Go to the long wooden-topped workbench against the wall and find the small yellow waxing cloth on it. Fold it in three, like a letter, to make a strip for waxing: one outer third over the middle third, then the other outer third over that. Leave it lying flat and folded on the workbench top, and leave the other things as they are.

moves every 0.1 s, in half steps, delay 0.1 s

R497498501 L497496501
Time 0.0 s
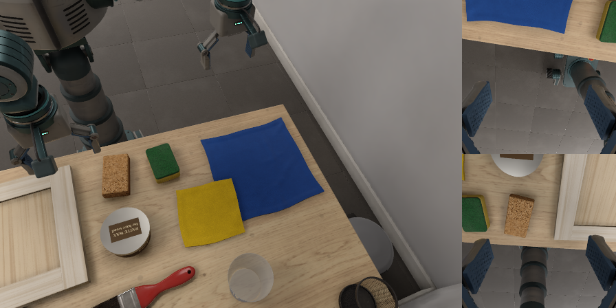C558 R432625321500600500411500454096e360604308 L503617382500600500411500454096e514559461

B501504500
B502515500
L501498503 B503530500
B505543500
B506553500
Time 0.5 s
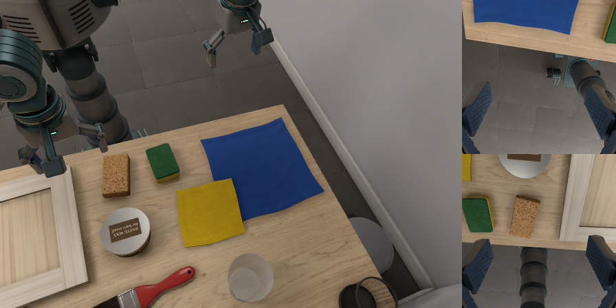C558 R437625322501600501411501454096e366604311 L508615384501600501411501454096e520559464

R519496512 B507559499
B507558499
B507552500
B505542500
B504531500
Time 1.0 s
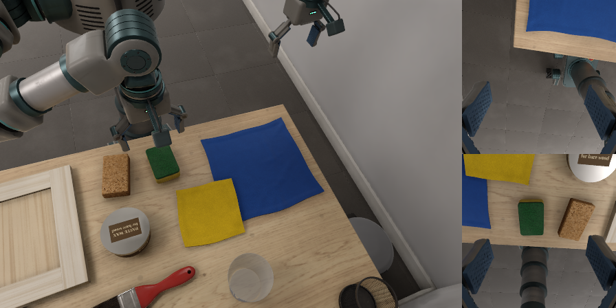C558 R471625335499600500411499454096e396604322 L542617397499600500411499454096e549560475

B502517500
hold
hold
hold
hold
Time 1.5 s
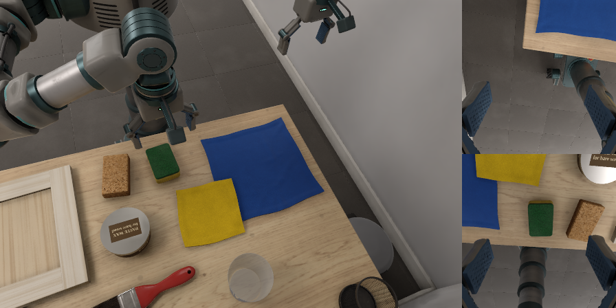C558 R473625336500600501411500454096e400605324 L544616398500600500411500454096e556557476

hold
hold
hold
hold
hold
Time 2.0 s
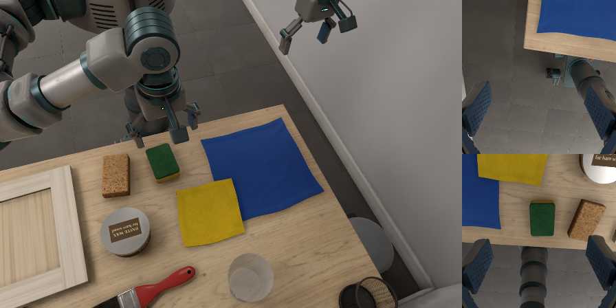C558 R476625337499600500411500454096e403604325 L547617399500600500411500454096e557559478

hold
R499518483501502498488e489494498 B500500500
R508540465501506498468e481484497
R514562452500510496500e481482497 L499498502
R516576446502512494460e481492497
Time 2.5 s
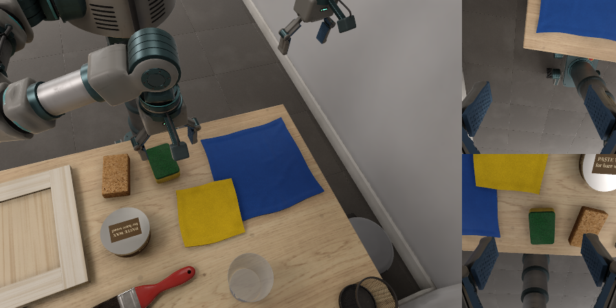C558 R477631332500600501410501457080e401602324 L546616398500600500411500454096e557559477

R512586448502512494474e488520497
R508592453500512493475e492540497
R509598460500512493500
R508596469500512493486
R504592479500512496500
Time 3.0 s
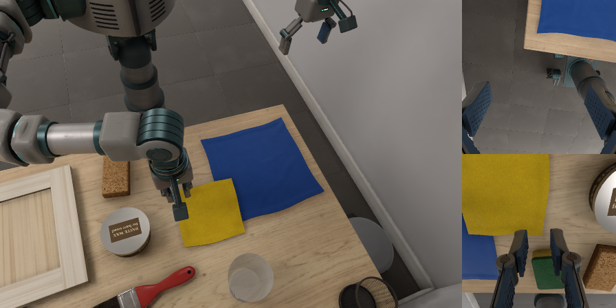C558 R481657319505600503406506467023e398608324 L546617398500600500411500454096e557559478

R502582485500510496500
R501564491499508494500
R498544496
R497522501499502497500
hold
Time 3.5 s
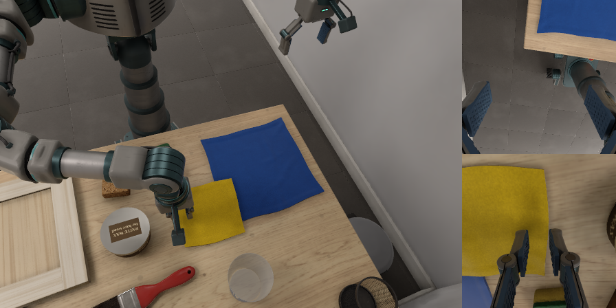C558 R482675315508600502404509474022e397618324 L546617398500600500411500454096e557559478

hold
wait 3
R496494502
hold
hold
hold
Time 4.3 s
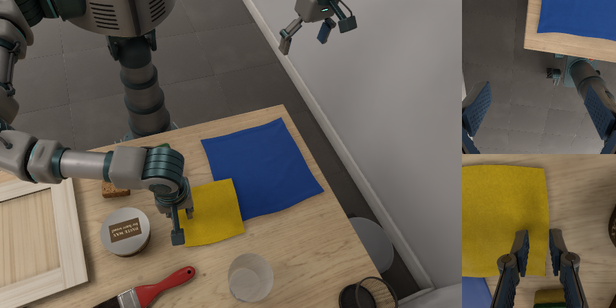C558 R482675315509600502404509475022e397619324 L546617398500600500411500454096e557559478

R496500502
R494504501
R493506503
R493506503
R493508503
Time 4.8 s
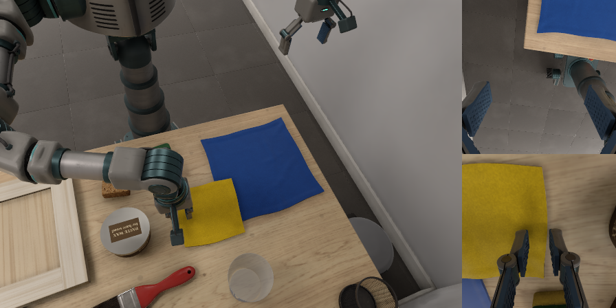C558 R481676316509600502404509475022e396620324 L546617398500600500411500454096e557559478

R496508502
R497508501
R497508501
R496510502
R496510502
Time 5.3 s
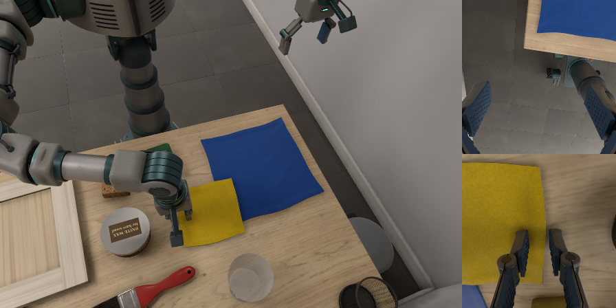C558 R481679316509600502404509475022e396621325 L546617398500600500411500454096e557559478

R497498501
hold
hold
hold
hold
hold
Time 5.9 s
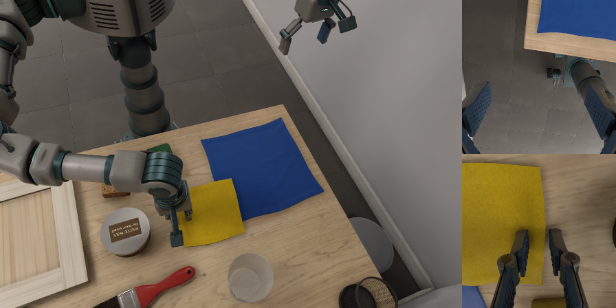C558 R481679316509600502404509475022e396621325 L546617398500600500411500454096e557559478

R501498503500500500494
R502500504500500500488
R505500503
R503500502499500502495
R502500504
R502500504
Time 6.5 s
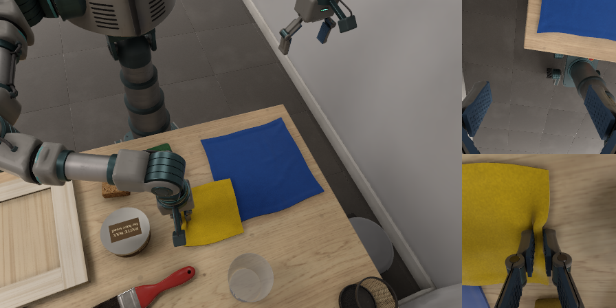C558 R482679316509600502404509475009e397621325 L546617398500600500411500454096e557559478

hold
R499498502
hold
hold
R468492494498500511500
R439488487495500523500
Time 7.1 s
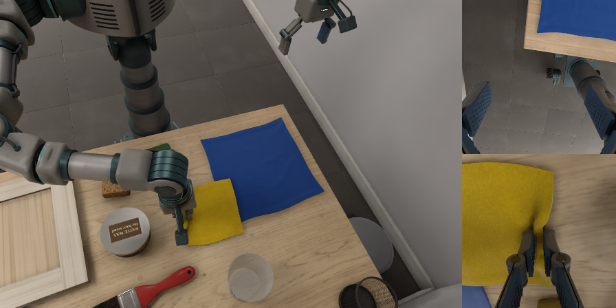C558 R483679317509600502404509475008e398621325 L546617398500600500411500454096e557559478

R436490485494500525500
R450492489496500521500
R471494493
R489494498500500504500
hold
